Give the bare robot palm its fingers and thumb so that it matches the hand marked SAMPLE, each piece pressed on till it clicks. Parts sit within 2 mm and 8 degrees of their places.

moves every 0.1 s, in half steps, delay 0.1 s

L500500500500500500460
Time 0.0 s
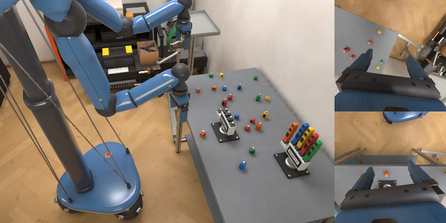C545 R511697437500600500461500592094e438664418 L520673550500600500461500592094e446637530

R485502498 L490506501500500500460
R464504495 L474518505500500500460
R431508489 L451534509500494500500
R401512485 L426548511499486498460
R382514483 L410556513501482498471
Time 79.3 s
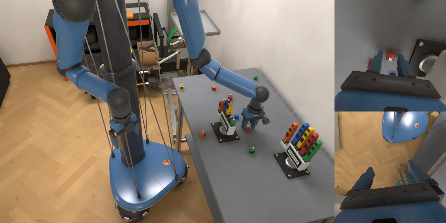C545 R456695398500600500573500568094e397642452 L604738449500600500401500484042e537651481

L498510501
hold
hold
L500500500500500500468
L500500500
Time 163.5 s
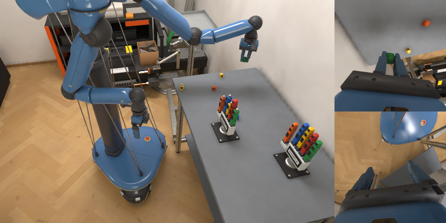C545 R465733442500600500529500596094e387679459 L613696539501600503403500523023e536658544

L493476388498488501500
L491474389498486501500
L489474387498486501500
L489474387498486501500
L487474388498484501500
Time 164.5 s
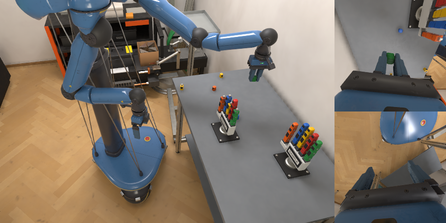C545 R465733442500600500529500596094e387679459 L605681476500600501400500495023e537641511

L458472397498486501500
L452474397498488499500
L446480398498490499500
L440492404500490500500
L435506412500490500500
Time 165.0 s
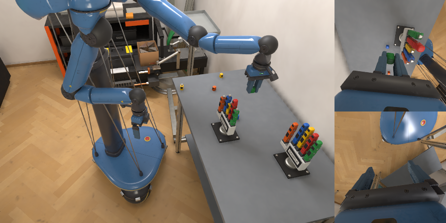C545 R465733442500600500529500596094e387679459 L592675448500600500401500483023e530631496

L437524434
L446536458498498501500
L462534481
L478522493
L492512500
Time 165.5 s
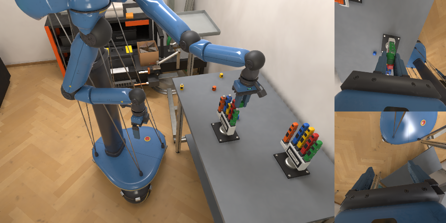C545 R465733442500600500529500596094e387679459 L577682434500600500402500479023e523637491

hold
hold
L500498500
hold
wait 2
L499498502
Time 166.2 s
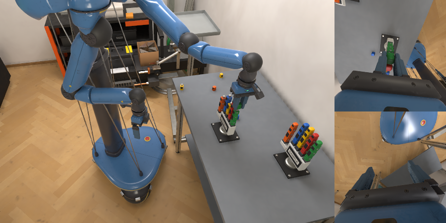C545 R465733442500600500529500596094e387679459 L577683434500600500402500480023e523638492

hold
hold
hold
L501508502
L499516504
L499518504
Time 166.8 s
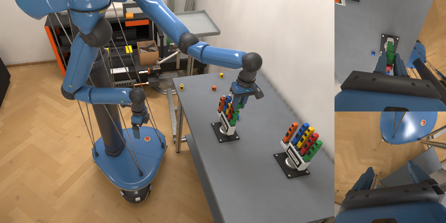C545 R465733442500600500529500596094e387679459 L577684435500600500402500480023e522639492

L501514502
L499508502
L497504503
L498500499
L498500494
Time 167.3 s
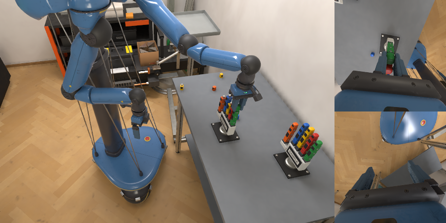C545 R465733442500600500529500596094e387679459 L576687435500600500402500480023e522640493

L499506498
L501510502
L501508502
hold
hold
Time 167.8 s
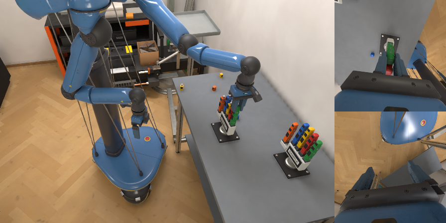C545 R465733442500600500529500596094e387679459 L576688435500600500402500480023e522640493

L500514500
L500520500
L498522501
L498518501
L498508501
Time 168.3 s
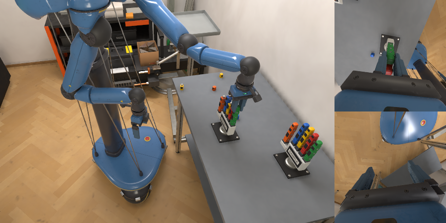C545 R465733442500600500529500596094e387679459 L577688435501600499402501479023e522640492

L498496501
L498494501
hold
hold
L498494501500500500520
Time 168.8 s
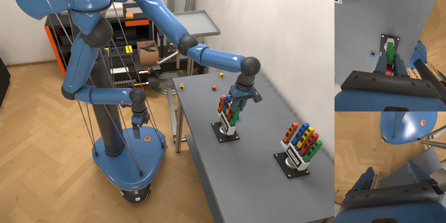C545 R465733442500600500529500596094e387680459 L577688435500600500402500480023e522641493

hold
hold
hold
hold
hold
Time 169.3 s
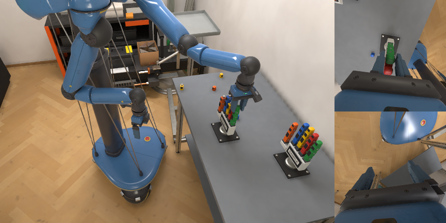C545 R465733442500600500529500596094e387679459 L577687435501600500402501480042e522640492

L501498502
L501478504
L504456509498498501500
L517442526496498499500
L531442548493500498500
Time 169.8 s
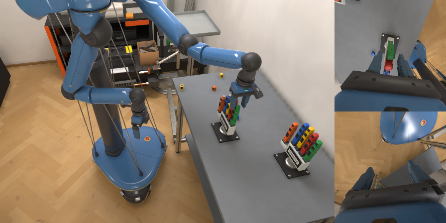C545 R465733442500600500529500596094e387679459 L577681437500600499402500479043e523640494

L548476566491500498500
L560518577489500499500
L553558575489500499500
L540584564489500499500
L525598549489500497500
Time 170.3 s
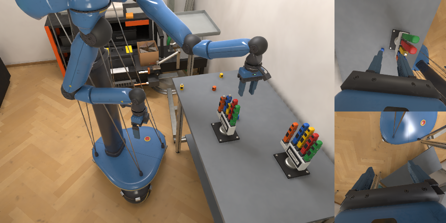C545 R465733442500600500529500596094e387679460 L591684455502599489402500479043e528651508

L515606540489500497500
L509610535491500498500
L507608535493500498500
L504596530493498498500
L502580524
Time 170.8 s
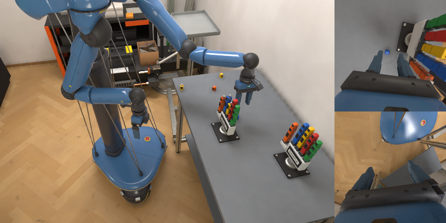C545 R465733442500600500529500596094e387679459 L594713466504598481402500479043e523663518

L502556516
L500532508
L499512504
L499504502
hold
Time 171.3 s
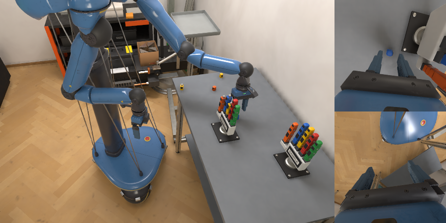C545 R465733442500600500529500596094e387679459 L595724469505598480402500478043e522665520

hold
hold
L499518498500502500500
L499540498
L499552498
L500552500500500500490
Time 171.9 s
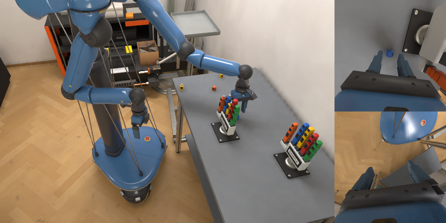C545 R465733442500600500529500596094e387679459 L594730469504598480402500479043e523664520

L500540500
L500524500
hold
hold
L500500500500500500468
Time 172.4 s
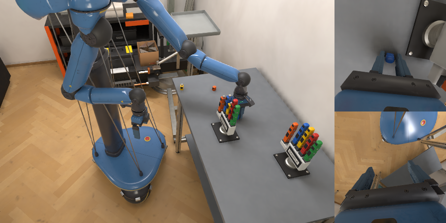C545 R465733442500600500529500596094e387679459 L594738469504598480402500479033e524663519

hold
hold
hold
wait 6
L499482496
L498460492
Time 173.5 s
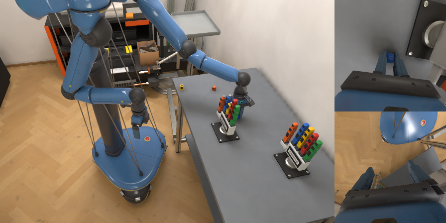C545 R465733442500600500529500596094e387679459 L594738469504598480402500479023e524663519

L497430488
L496410486502500499500
L495412489
L496426491502502501500
L497450495
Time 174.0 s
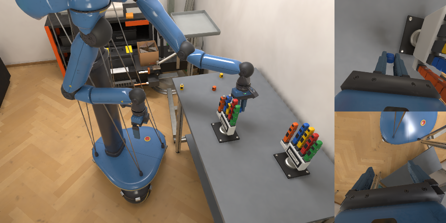C545 R465733442500600500529500596094e387679459 L593717466505598481402501479023e522664518

L497470497
L496488499
hold
hold
hold
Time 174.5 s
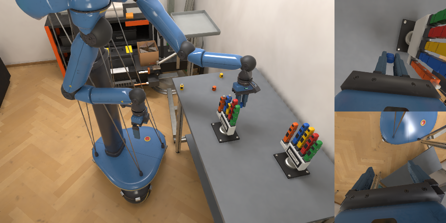C545 R465733442500600500529500596094e387679459 L593712465504598481402500480023e523663517

R500496500 L500494500
R500484500e500486500 L500484500e501484498
R500470500e500468500 L500470500e501466498
R500458500e500458500 L500456500e501456498
R498448501e500458500 L500448500e501456498
R500450500e500460500 L500450500e501458498
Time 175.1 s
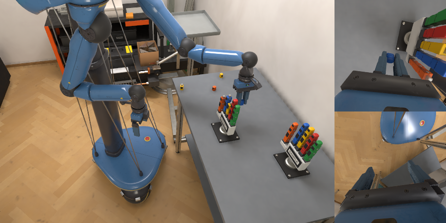C545 R465725442500600500529500596094e387671459 L593704465504598481402500480023e523655517

R500456500e500460500 L498456501e500460500
R500458500e500460500 L500460500e500460500
R500460500e500460500 L500460500e500460500
R500462500e500460500 L500462500e500460500
R500464500e500460500 L498464501e500460500
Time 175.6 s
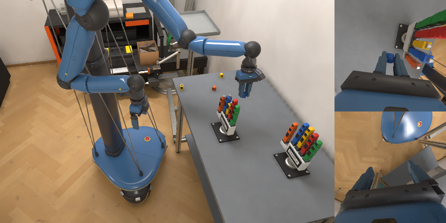C545 R465713442500600500529500596094e388660459 L593692465504598481402500480023e523643517

R500472500e498458501 L498472501e498460501
R500486500e498474501 L500486500
hold
hold
R500498500
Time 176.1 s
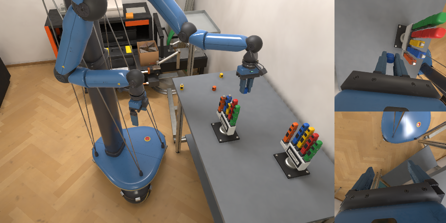C545 R465708442500600500529500596094e387655460 L593687465504598481402500480023e523638517

hold
hold
L488490495
L476482488
L453476477
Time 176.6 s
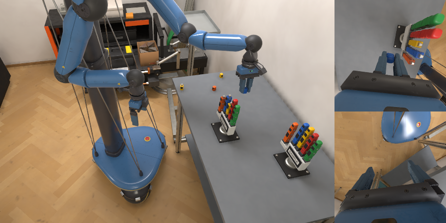C545 R465708442500600500529500596094e387655460 L590685464504598481402500480023e521639517

L434470468498498501500
L429476467
L437488473498500501500
L454496483
L473502491
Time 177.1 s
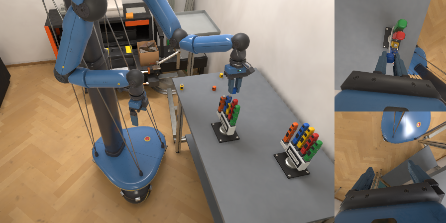C545 R465708442500600500529500596094e387655460 L574680456505598480402500479023e511646516

L488502495
hold
hold
hold
hold
hold
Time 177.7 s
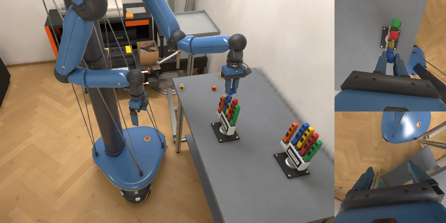C545 R465708442500600500529500596094e387655460 L572681456504598480402500479023e510647516

L500498500
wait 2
L500508500
L500516500
L500516500
L501512502
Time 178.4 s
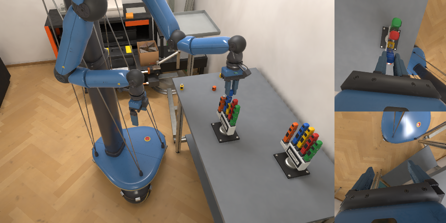C545 R465708442500600500529500596094e387655460 L572683456504598480402500479023e510647516

L499508502
L495506503
L497500497
L498502494
L499506496
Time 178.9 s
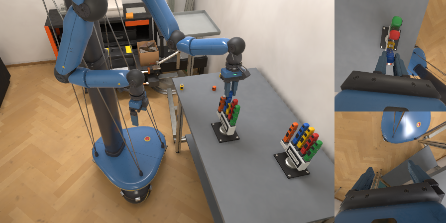C545 R465708442500600500529500596094e387655459 L572685455504598480402500479023e510648516

L500510500
L501508502
hold
L500506500
hold
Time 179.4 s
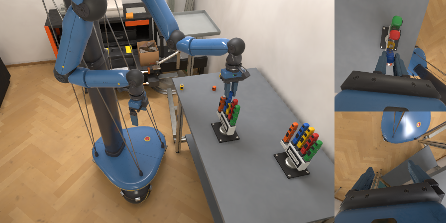C545 R465708442500600500529500596094e387655460 L572685456505598480402500479023e510648516

L500508500
L499514498
L499520498
L499522498
L499518498
L498508501
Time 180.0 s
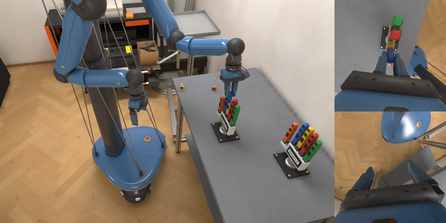C545 R465708442500600500529500596094e387655460 L572685456505598479402501479023e510648516

L498496501
L498494501
hold
hold
L498494501500500500520
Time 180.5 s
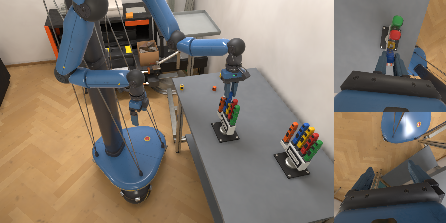C545 R466708442500600500529500596094e387655459 L572685456505598480402500479023e509648516

hold
hold
hold
hold
hold
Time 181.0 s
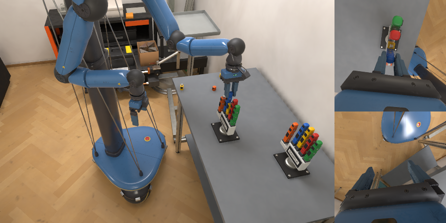C545 R465708442500600500529500596094e387655460 L572685455505598480402501479039e509648516

L499498502
L498488515
L492478533500502500500
L479482561500514500500
L466498583502530501500
